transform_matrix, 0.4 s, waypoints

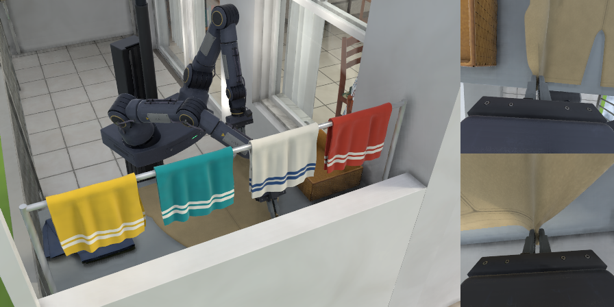R 728 -28 862, 47 -15 -87, 35 94 3, 7. L 355 185 919, 27 -10 -96, -34 -94 0, 4. Base. Camera 1514 -1077 2143, -56 57 -60, 72 70 0
right matrix: -0.810 0.347 0.473 0.728 0.313 0.938 -0.151 -0.028 -0.496 0.025 -0.868 0.862; gripper: 0.007
left matrix: 0.899 -0.343 0.273 0.355 -0.327 -0.939 -0.102 0.185 0.291 0.003 -0.957 0.919; gripper: 0.004
base: 0.000 0.000 0.000

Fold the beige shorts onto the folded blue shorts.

right matrix: -0.805 0.346 0.483 0.724 0.324 0.937 -0.132 -0.038 -0.498 0.050 -0.866 0.875; gripper: 0.008
left matrix: 0.910 -0.342 0.235 0.345 -0.330 -0.940 -0.087 0.152 0.250 0.001 -0.968 0.944; gripper: 0.000
